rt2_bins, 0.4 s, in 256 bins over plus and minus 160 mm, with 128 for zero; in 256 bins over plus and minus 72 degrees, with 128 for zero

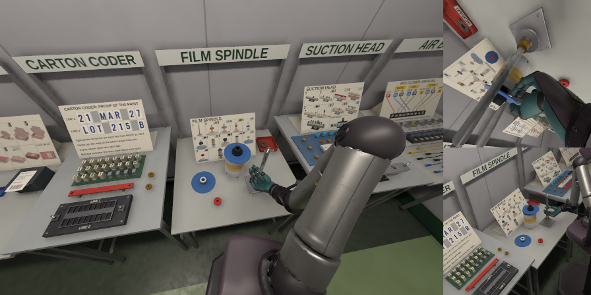R 459 107 205, 65 72 25, 18 17 -97, 21, tips 15 29 124, 23 65 125, 6 65 125, -10 40 66, -21 39 60. Base. Head 13 48. Camera 19 171 827, 65 15 -74, 22 -98 0

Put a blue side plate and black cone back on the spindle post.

0 140 144 123 132 128 123 198 128 128 128 128 128 128 128 128 128 128 128 128 128 128 128 128 128 128 128 128
